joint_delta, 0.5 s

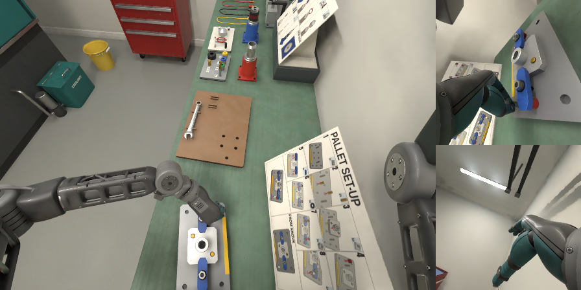R joints 86 12 -16 97 16 -72 24, 605 -151 1692, 90 23 -37, 38 -1 92, 96, tips 15 -12 123, 21 106 124, 4 106 125, -13 107 122. L joints 56 48 -86 116 100 -49 -99, 347 22 950, 27 -40 -88, 78 62 -5, 0, tips 16 -37 125, 16 -55 126, 6 -44 68, -10 -41 60. Torso joints 450. Base. Head 6 60. Camera 226 7 1597, 49 5 -87, 11 -99 0

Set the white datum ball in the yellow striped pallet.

Ri500500500r500500500 L496498499496499502496501t500496499i500505499m500500500r500500500 B500500500
